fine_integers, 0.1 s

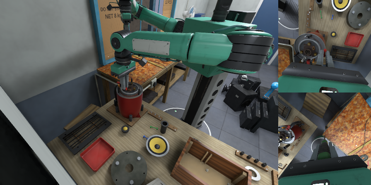R 499 -295 401, 0 0 -100, -26 -97 0, 29. L 656 47 257, 0 0 -100, 90 43 -1, 8. Base. Camera 837 516 602, -39 -69 -61, -88 46 4
49931,-29540,40149,31109,-4045,-36,2896,65612,4703,25670,-16756,-26549,80,848,0,0,0

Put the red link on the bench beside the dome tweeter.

49878,-29584,40172,31112,-4047,-33,0,67819,9324,25583,-16755,-26546,9,0,5,-7,-2
